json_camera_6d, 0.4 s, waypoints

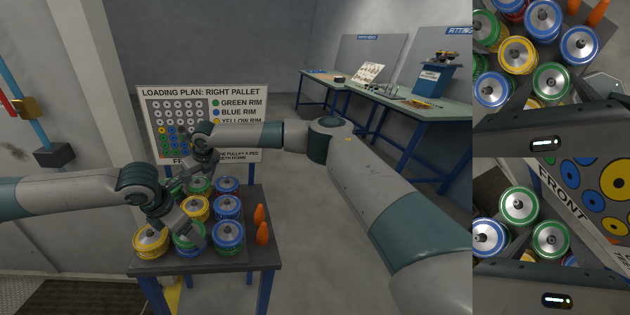R -152 105 767, -23 66 71, 74 -36 57, 97. L -138 224 575, 23 66 71, 75 35 -56, 97. Base. Camera 559, 0 -85 -53
{"right": {"position": [-0.152, 0.105, 0.767], "rotation": [-0.631, -0.657, 0.413, 0.743, -0.357, 0.567], "gripper": 0.097}, "left": {"position": [-0.138, 0.224, 0.575], "rotation": [0.626, -0.661, 0.414, 0.746, 0.353, -0.565], "gripper": 0.097}, "base": [0.000, 0.000, 0.000]}

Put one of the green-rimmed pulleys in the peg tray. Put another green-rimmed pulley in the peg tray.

{"right": {"position": [-0.150, 0.047, 0.722], "rotation": [-0.630, -0.659, 0.412, 0.743, -0.356, 0.568], "gripper": 0.087}, "left": {"position": [-0.140, 0.164, 0.535], "rotation": [0.626, -0.662, 0.411, 0.746, 0.356, -0.564], "gripper": 0.087}, "base": [0.000, 0.000, 0.000]}
